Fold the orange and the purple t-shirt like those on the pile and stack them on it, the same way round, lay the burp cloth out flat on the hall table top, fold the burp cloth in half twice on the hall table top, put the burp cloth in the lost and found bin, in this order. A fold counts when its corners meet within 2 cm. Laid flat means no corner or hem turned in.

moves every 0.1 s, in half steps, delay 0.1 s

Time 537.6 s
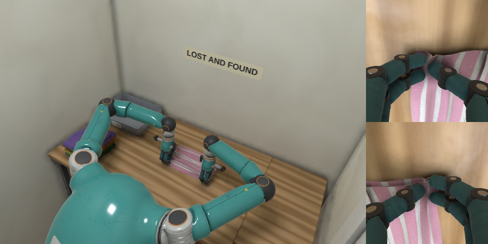C540 R535774468500600500446500416005t500488644i512511645m488511645e573710405 L488773499500600500555500583003t500510644i512491644m488490645e416707519

Rt500507498i500496499m500495499 L500506500t500506503i500494503m500495503
Lt500506502i500494503m500494502
Rt500510495i500493497m500492497 Lt500499500i500499501m500499501
Rt500510495i500492497m500492497 Lt500494498i500502499m500503499
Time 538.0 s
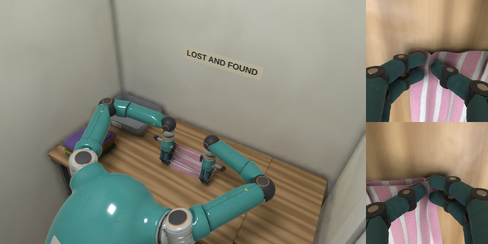C540 R535774468500600500446500416001t500491643i512510645m488509645e573710405 L488773499500600500555500583007t500513645i512489646m488489646e416707519

Rt500509496i500493498 L500506500t500491496i500505498m500506498
Rm500494498
Rt500515493i500489496m500488496 L500506502t500490496i500507498m500508497
Rt500520489i500485493m500485493 Lt500487494i500509497m500511496
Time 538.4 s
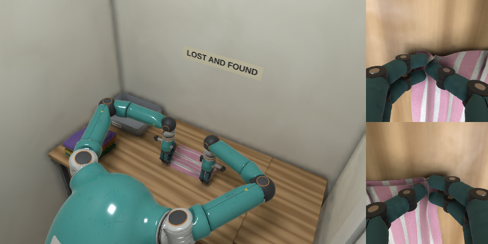C540 R535774468500600500446500416000t500491643i512509644m488509645e573710405 L488773499500600500555500583000t500507643i512493644m488492645e416707519

Ri500485494m500485493 L500506502
Rt500518490i500486494
Rt500523486i500482492m500482491 Lt500481489i500515493m500516493
Rt500524485i500481491m500481490 Lt500477486i500518491m500519491
Lt500477485m500519490
Rt500524485 L500508502i500518491m500519490
hold
L500506502
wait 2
R502500500 L501500502
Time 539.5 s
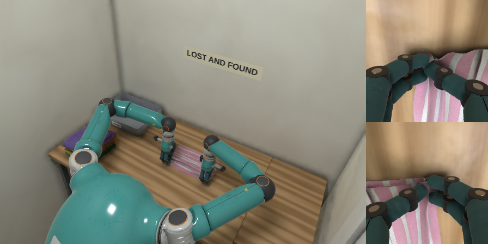C540 R535774468501600500446500416000t500492643i512508644m488508645e573710405 L488774499500600500555500583000t500505642i512495644m488494644e416707519

R502492500 L503492503
R501480502 L505480503
R501468504 L505468503502498500500
R502460507 L505460503
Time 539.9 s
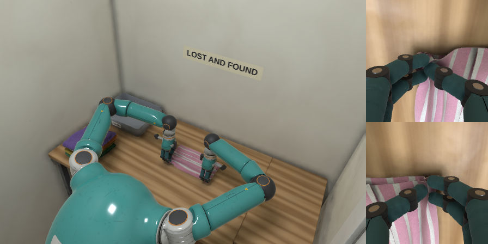C540 R535770469500600500446500416000t500492643i512508645m488508645e573709405 L489769500500600500555500584000t500505642i512495644m488494644e416705519

R504456507 L505458505
R505458512 L508456510
R509460514e492480508 L507456512
R512458517e492478506 L511458513
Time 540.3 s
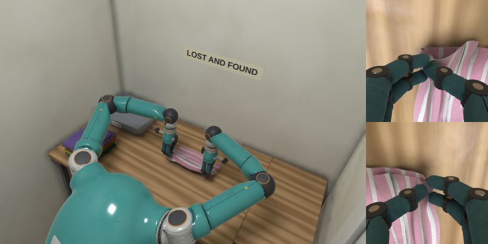C540 R536761471500600500446500416000t500492643i512508645m488508645e572705406 L490760501500600500555500584000t500505642i512495644m488494644e417701518

R514458518e492482508 L511460515
R511462521e492484508 L512460519
R509466521e488484516 L514460520
R509464521e488486516 L513460522
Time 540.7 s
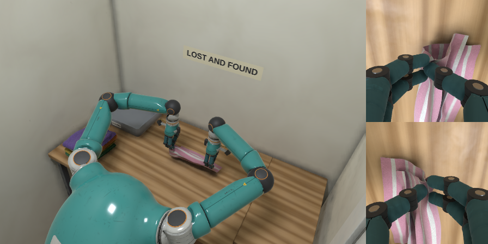C540 R539752476500600500446500416000t500492643i512508645m488508645e570701408 L493751505499600500555500584000t500505642i512495644m488494644e419698516

R513460522e489484512 L515458522
R515462524 L515464524
R515464524 L517466525
R515464524 L515466524
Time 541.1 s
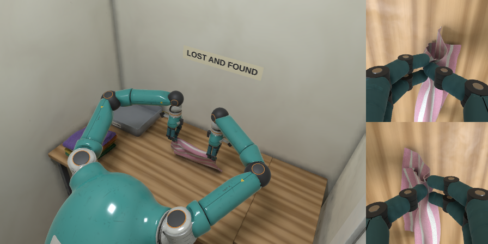C540 R542744481500600500446500416000t500492643i512508645m488508645e567698412 L496742510499600500555500584000t500505642i512495644m488494644e422695515

R515462522 L515466524
R514462518 L513466522
R511464515 L510464519
R509464514 L506466516
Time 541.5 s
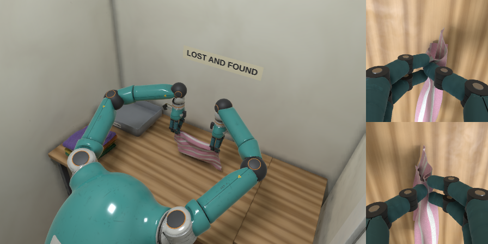C540 R545735485500600500446500416000t500492643i512508645m488508645e564695415 L499735515499600500555500584000t500505642i512495644m488494644e426692513

R505468512 L505470512
R502476507 L504476507
R501484502 L501484502
R502492500 L500492500
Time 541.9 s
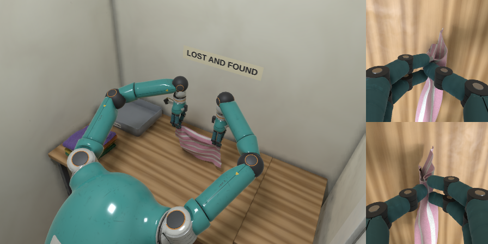C540 R546730486500600500446500416000t500492643i512508645m488508645e561692417 L500729517499600500555500584000t500505642i512495644m488494644e427690512

hold
hold
hold
hold
